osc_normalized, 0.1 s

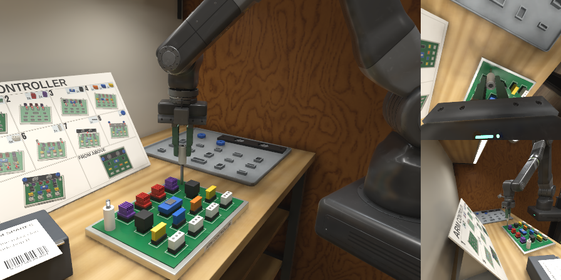R 473 243 111, 0 0 -100, -65 -76 0, 19. Base. Camera -105 638 375, 73 -61 -32, -63 -78 4

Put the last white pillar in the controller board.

[-0.002, -0.001, -0.052, 0.000, 0.000, 0.000, 0.99, 0.000, 0.000, 0.000]
